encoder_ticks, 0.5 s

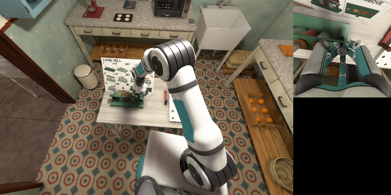R joints -39 48 98 0 34 165, 484 348 103, 0 0 -100, -59 -81 0, 26, tips 0 -21 146, 18 -9 147, 14 15 147, -11 19 147, -21 -4 147. Torso joints 869. Base. Camera 8 203 926, 49 10 -87, 20 -98 0
1602,2595,3165,2052,2432,3925,26,0,-21,146,18,-9,147,14,15,147,-11,19,147,-21,-4,147,869,0,0,2048

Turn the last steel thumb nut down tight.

1602,2595,3166,2049,2431,3485,34,0,-25,146,23,-9,147,17,19,146,-14,23,147,-25,-5,147,869,0,0,2048
